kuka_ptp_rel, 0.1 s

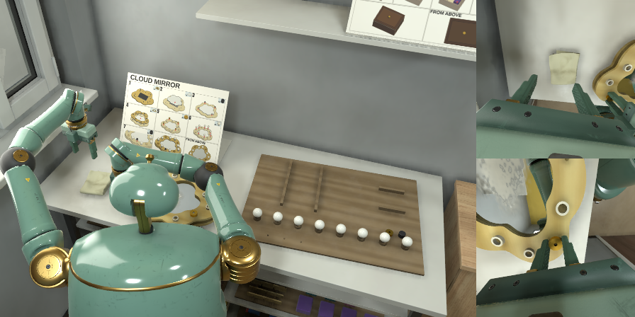R joints 116 -9 -79 73 -135 127 139, 525 112 51, 0 0 -100, -98 20 0, 25. L joints 147 28 -125 61 -91 111 -39, 674 270 141, 0 -1 -100, -46 -89 0, 70. Torso joints 105. Base. Camera -585 -162 1163, 76 -7 -65, -7 -100 2

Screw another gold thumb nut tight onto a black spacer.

R: PTP_REL {A1 -0.56, A2 -0.18, A3 0.72, A4 -0.05, A5 -1.52, A6 1.10, A7 6.65}
R: GRIP(0.1)
